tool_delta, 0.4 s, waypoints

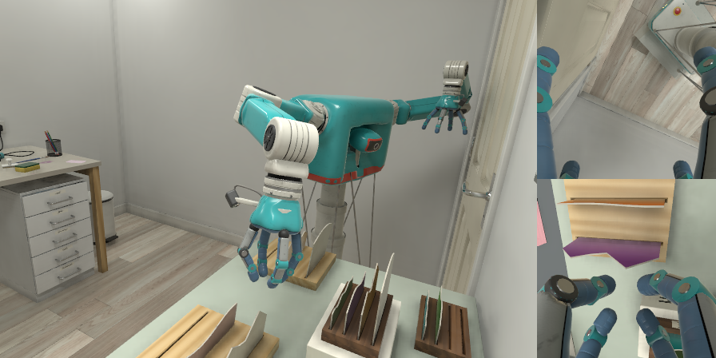R 15 292 466, -11 97 -21, 94 17 29, 29, tips 0 -21 123, 21 0 123, 0 21 123, -21 0 123. L 676 130 1266, 0 100 0, -70 0 -71, 126, tips 0 73 123, 73 0 123, 0 -73 123, -73 0 123. Base. Camera 451, 1 28 96, 100 -5 0

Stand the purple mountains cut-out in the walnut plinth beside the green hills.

R507497564501499500501t500500500i500500500m500500500r500500500 L500500500 B500500500
